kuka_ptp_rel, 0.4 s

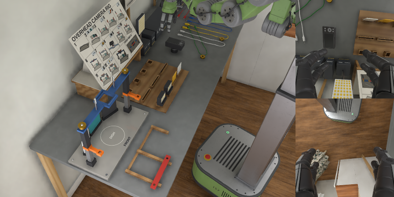R joints 89 -53 41 115 134 128 35, 84 -370 190, 0 0 -100, 98 17 0, 126, tips 18 -74 147, 18 74 147, -18 74 147, -18 -74 147. L joints -21 34 17 48 138 122 87, 599 2 222, 0 1 -100, -32 95 1, 79, tips 18 48 147, 18 -48 147, -18 -47 147, -18 48 147. Torso joints 848. Base. Camera -203 1140 1133, 43 -52 -73, -77 -64 0

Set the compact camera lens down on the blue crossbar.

R: PTP_REL {A1 -0.14, A2 -0.90, A3 -0.37, A4 1.20, A5 0.33, A6 -0.55, A7 0.48}
L: PTP_REL {A1 0.56, A2 -0.48, A3 0.28, A4 0.39, A5 0.17, A6 0.17, A7 -0.62}
L: GRIP(79.9)
SET_base({forward 3.1, left -44.1, turn_left -3.18})
